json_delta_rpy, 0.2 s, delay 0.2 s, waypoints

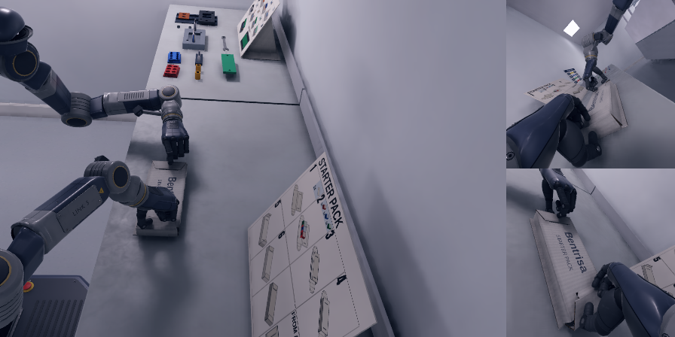R 463 -76 881, 0 0 -100, 81 59 0, 17, tips 16 25 105, 17 70 107, 7 44 72, -10 41 64, -22 40 58. L 474 160 874, 8 -56 -83, -12 82 -56, 11, tips 18 -28 106, 17 -66 108, 6 -43 74, -10 -41 66, -22 -39 60. Base. Camera 570 -806 1634, 12 78 -61, 99 -7 10

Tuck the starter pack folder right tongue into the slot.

{"right": {"position": {"x": -0.4, "y": 0.1, "z": -2.6}, "rotation": {"roll": -0.2, "pitch": 0.1, "yaw": -0.1}, "grip": 0.20, "thumb": {"thumb_x": 1.0, "thumb_y": -2.0, "thumb_z": 1.0}, "index": {"index_x": -0.3, "index_y": 0.0, "index_z": 0.5}, "middle": {"middle_x": 0.0, "middle_y": 0.0, "middle_z": 1.5}, "ring": {"ring_x": 0.0, "ring_y": 0.0, "ring_z": 0.1}, "little": {"little_x": 0.2, "little_y": 0.2, "little_z": 0.4}}, "left": {"position": {"x": 0.2, "y": -0.5, "z": -3.3}, "rotation": {"roll": 0.9, "pitch": 0.2, "yaw": 0.2}, "grip": 0.11, "thumb": {"thumb_x": 0.2, "thumb_y": -0.5, "thumb_z": 0.2}, "index": {"index_x": -0.8, "index_y": 0.9, "index_z": 0.8}, "middle": {"middle_x": -0.1, "middle_y": -0.1, "middle_z": -0.7}, "ring": {"ring_x": 0.0, "ring_y": 0.0, "ring_z": -0.7}, "little": {"little_x": 0.4, "little_y": 0.0, "little_z": -0.9}}, "base": {"forward": 0.0, "left": -0.2, "turn_left": 0.0}}
